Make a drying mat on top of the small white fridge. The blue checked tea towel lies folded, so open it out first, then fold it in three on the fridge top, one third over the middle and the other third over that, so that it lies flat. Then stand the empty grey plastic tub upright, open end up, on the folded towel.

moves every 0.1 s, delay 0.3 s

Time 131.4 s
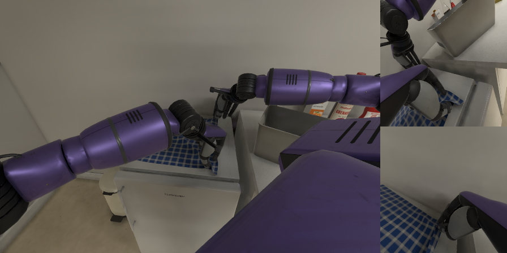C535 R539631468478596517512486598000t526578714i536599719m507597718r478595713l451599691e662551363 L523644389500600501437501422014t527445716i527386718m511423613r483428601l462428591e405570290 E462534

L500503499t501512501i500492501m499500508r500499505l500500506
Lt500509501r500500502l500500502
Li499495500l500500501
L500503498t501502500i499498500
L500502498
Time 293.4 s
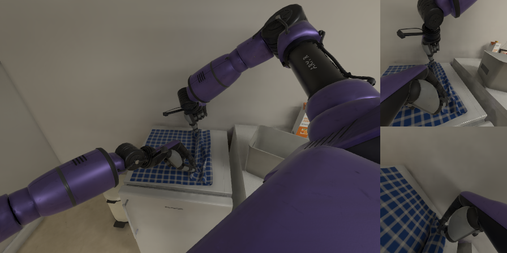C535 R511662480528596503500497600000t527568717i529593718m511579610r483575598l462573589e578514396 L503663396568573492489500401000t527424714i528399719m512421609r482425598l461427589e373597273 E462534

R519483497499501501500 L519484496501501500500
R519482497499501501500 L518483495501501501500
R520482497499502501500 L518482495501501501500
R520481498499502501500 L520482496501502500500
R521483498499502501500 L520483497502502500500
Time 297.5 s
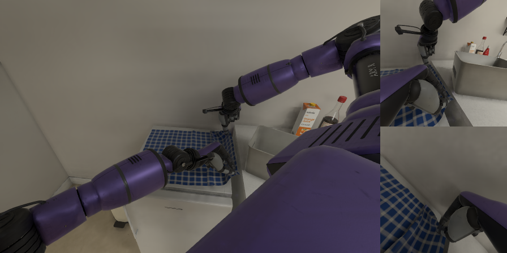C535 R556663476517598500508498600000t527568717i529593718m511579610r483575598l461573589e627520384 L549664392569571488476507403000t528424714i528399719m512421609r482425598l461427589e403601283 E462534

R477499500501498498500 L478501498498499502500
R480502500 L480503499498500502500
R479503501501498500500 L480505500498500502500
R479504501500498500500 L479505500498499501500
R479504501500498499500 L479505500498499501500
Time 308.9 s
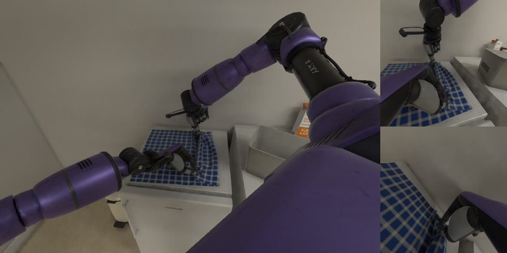C535 R511669480528596501500499600000t527568717i529593718m511579610r483575598l461573589e580520398 L503669395568573494490500400000t528424714i528399719m512421609r482425598l461427589e373598272 E462534

R484505500e466510503 L485506499
R486504500e463506501 L487505499
R490502500 L490504499
R494499500501499500500e475507500 L494503498
hold
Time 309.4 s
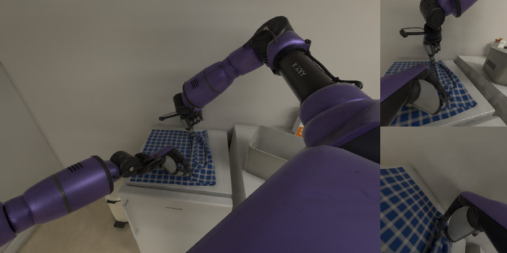C535 R502673481527596501500499600000t527568717i529593718m511579610r483575598l461573589e568521398 L494673396568573494491500400000t528424714i528399719m512421609r482425598l461427589e370600269 E462534

R500498499 L501499498
hold
hold
hold
hold
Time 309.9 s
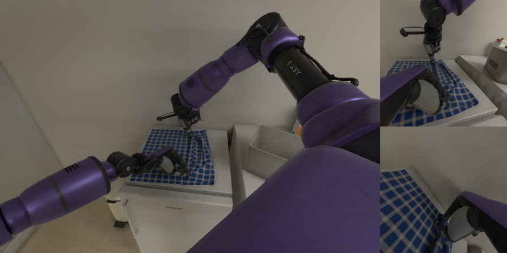C535 R500672481528596502499498600000t527568717i529593718m511579610r483575598l461573589e565519398 L492673396568573494491500400000t528424714i528399719m512421609r482425598l461427589e369601269 E462534

R501499499
R501500499
hold
hold
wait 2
R500499499 L499499498
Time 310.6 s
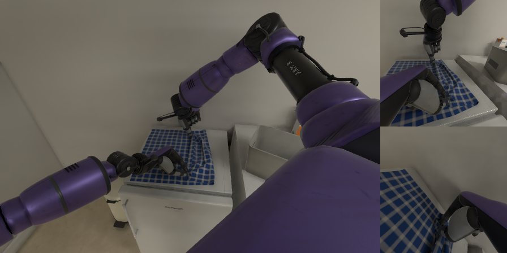C535 R500672481527596502499498600000t527568717i529593718m511579610r483575598l461573589e565520398 L492673396568573494491500400000t528424714i528399719m512421609r482425598l461427589e369600269 E462534

R499500500500500501500e485510502 L498499499
R498500500500500502500 L497499499
R497499500501500503500 L496499498
R496499500501501503500 L495500498
R495499500500501503500 L494499499
R495499500500500503500e486511502 L493499500
R496500500501500503500 L493499500
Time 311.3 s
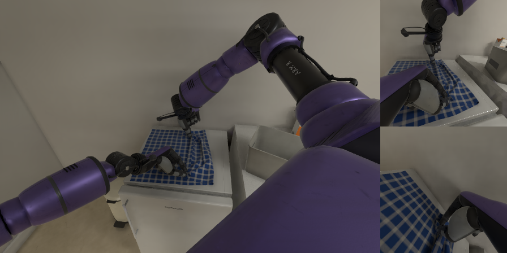C535 R499673481525597502499498600000t527568717i529593718m511579610r483575598l461573589e565520398 L491674397568573494491500400000t528424714i528399719m512421609r482425598l461427589e368601268 E462534

R496499500501500503500 L494500499
R495498500500500504500 L495499499
R496498500500500503500 L495500499
R498499500500501503500 L495499499
R498499499 L496499498
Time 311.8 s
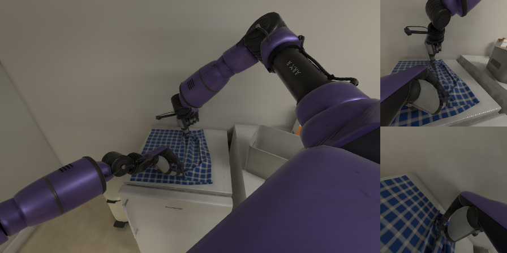C535 R495673482519598502500498600000t527568717i529593718m511579610r483575598l461573589e565520398 L487674397568573494491500400000t528424714i528399719m512421609r482425598l461427589e367601267 E462534

R499499499e485510502 L498499498
R500499499
hold
hold
hold
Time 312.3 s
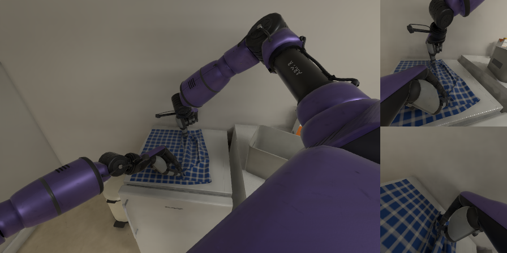C535 R493673482516599502501498600000t527568717i529593718m511579610r483575598l461573589e565520398 L484674397568573494491500400000t528424714i528399719m512421609r482425598l461427589e366602266 E462534

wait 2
R500499501500500502500t502527490i504476490 L499497495500499501500t502482493i505529489m500500501
R499498502500500504500t501517494i502486495m500499503r500499503l501499503 L497496492t501492497i503519493m500502505r500501503l501501503
R498496503501500504500t500496499i499507500m500495510r500496511l501498505 L495495492500500502500t499514502i499499499m499502513r500502506l502504509
R497494503501500503500t499494501i498509502m499500513r500494512l501497513 L494495493500501503500t499516503i499497500m499504514r500504515l501503508
R497493503500501503500t499485501i497519502m499500509r500498511l501497511 L494493495500502503500t499525503i498486501m499500512
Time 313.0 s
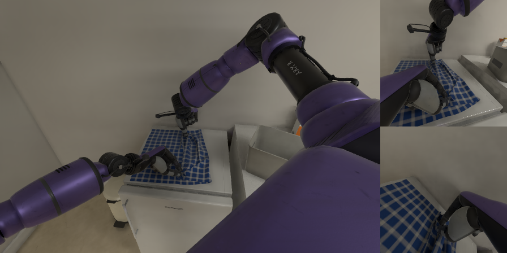C535 R492673482514599501501498600000t527568717i529593718m511579610r483575598l462573589e567520398 L484674396568573495492500400000t528424714i529399719m512422610r482425598l461427589e364600265 E462534

R498492501500501503500t499491501i498510501m500500504r500500507 L494492497499502503500t499511502i498493501m500499508r500501508l500500503
R499491500501501503500t500488500i499512500m500500504r500500503l501500502 L494491498499501504500t500511500i499489500m500499504r500500503l501500503
R501491499t500498500i499503500m500500504r500500502l501500501 L496491497500501504500t500502500i499497500m500500502r500500502l501500503
R502492499500501502500t500491500i499510500m500500504 L496491497500501504500t500510500i499490500l501500503
R501492499t500497500i499504500m500500503 L496492497500501504500t500504500i499496500
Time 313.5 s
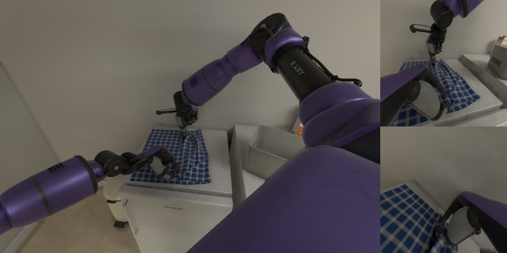C535 R490671484508600502502498600011t526555717i527608719m511576625r483570615l463568603e570519398 L480671394564576494490500400014t526448718i527390719m511424629r483429614l462430599e361596265 E462534

R502492499500501502500t500489500i500511500 L496490498500501504500t500508500i500491500l500501502
R502491498500501502500t500496500i500504500 L497491497500501504500t500503500i500496500
R502491498500501502500t501493500i500507500 L497489498501501504500t500505500i500494500l501501501
R502490499 L498489497501501505500
R503491498499501501500t500496500 L498490497500500505500l501500501
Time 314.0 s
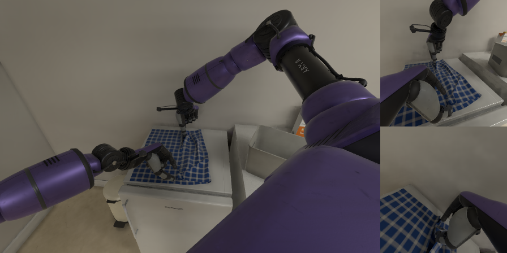C535 R490667484505600502504498600029t526544717i527620719m511577630r483570616l463568604e573517397 L477667394559581494489500401030t526458717i527379719m511424630r483429616l462431603e359589266 E462534

R502490498499501502500 L498490498500500505500
R502490497 L499490498500501505500
R501489497499501501500i500501500 L499489498500501505500t500501500
R501489497 L499488498500501505500
R501489497500501501500 L499488498500501506500
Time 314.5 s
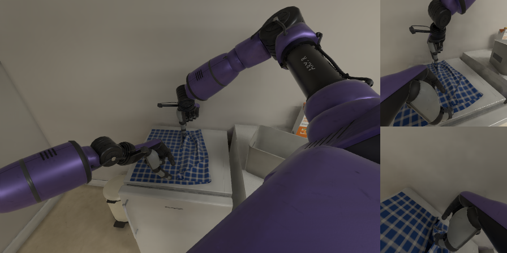C535 R490663484502600502505498600036t526539717i527625719m511577630r483570616l463568604e576516397 L475663394553585495489500401035t526461717i527375719m511424630r483429616l463431604e358583268 E462534

R502489497500501501500 L501487498501501506500
R502489497 L502487498501500506500
L502492498
R501497498499500500500
hold
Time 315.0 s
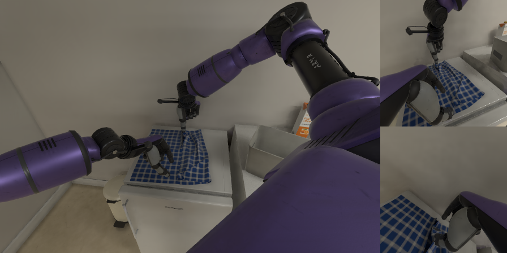C535 R490657483500600501507499600037t526538717i527625719m511577630r483570616l463568604e579513396 L473657394544589495488500401036t526462717i527375719m511424630r483429616l463431604e358575270 E462534

hold
hold
hold
R501498498 L501498498
R501498498
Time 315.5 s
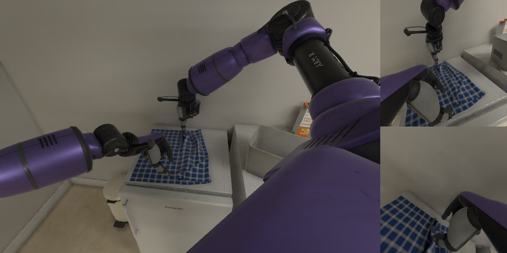C535 R490656482499600500507500600037t526538717i527625719m511577630r483570616l463568604e580512395 L473656393542591495488500401036t526462717i527375719m511424630r483429616l463431604e359573271 E462534

L502499498
hold
hold
hold
R504499498t500498500i499502500
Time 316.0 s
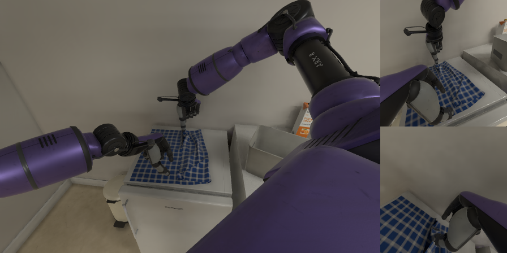C535 R490655482499600500507500600037t526538717i527625719m511577630r483570616l463568604e580512395 L473655393542591495488500401036t526462717i527375719m511424630r483429616l463431604e359573271 E462534

R507499496500499500500t500496500i499504500
R511500494500498500500t500494500i500506500
R513501494500497500500t500497500i500503500
R515501492500497500500t500492500i500508500
R516501491499497500500t500498500i500502500
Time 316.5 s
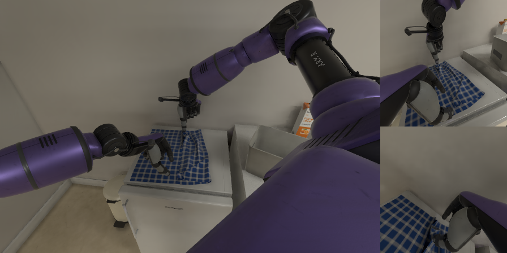C535 R492656481500600500506500600043t526534717i526630719m511577630r483570616l463568604e583512395 L474655393542591495488500401036t526462717i527375719m511424630r483429616l463431604e359573271 E462534

R517502491499497500500t500491500i500509500
R518504492499496499500t500498500i500501500
R518505492499496499500t500491500i500509500
R517504492499496500500t500498500i500502500
R518504491499496500500t500490500i500510500
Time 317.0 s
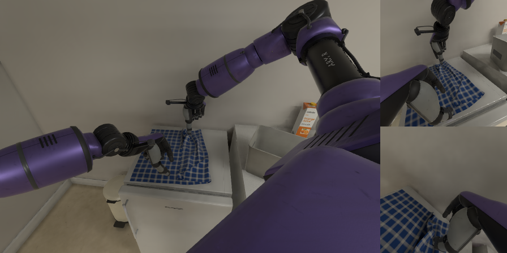C535 R499657478500600501500499600055t526526717i526638719m511577630r483570616l463568604e591512394 L474655393542591495488500401036t526462717i527375719m511424630r483429616l463431604e359573271 E462534

R521504491500496500500t500497500i500503500
R521505491499496500500t500490500i500510500
R521507491499495500500t500497500i500503500
R519509492499495500500t500490500i500510500
R517510493499496500500t500496500i500503500
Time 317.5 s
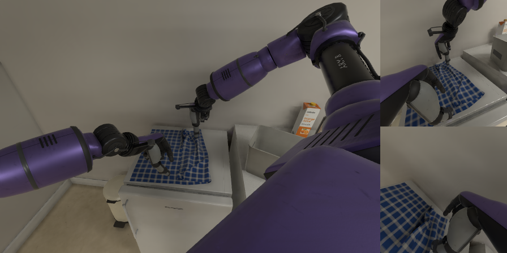C535 R508660474500600501491499600068t526518717i526647720m511577630r483570616l463568604e603514392 L474655393542591495488500401036t526462717i527375719m511424630r483429616l463431604e359573271 E462534

R512510494t500489500i500510500
R508511495500499499500t500489500i500510500
R504512497
R502512498
R502510499
